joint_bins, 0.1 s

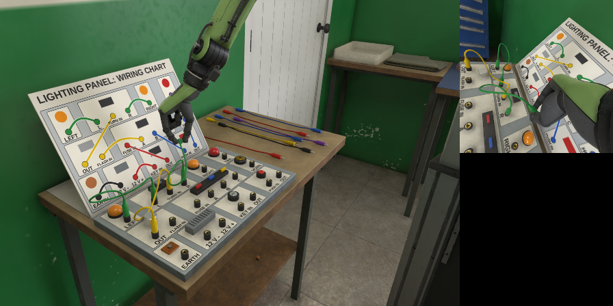R joints -59 82 80 -3 114, 270 -599 944, -3 14 -99, 84 -53 -10, 2, tips 14 35 124, 16 59 125, 7 45 62, -10 44 55. Torso joints 892. Camera 702 93 1332, -58 -67 -47, -76 65 1

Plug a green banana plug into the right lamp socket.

131 126 117 149 130 0 128 128 128 128 128 128 128 128 128 128 128 128 128
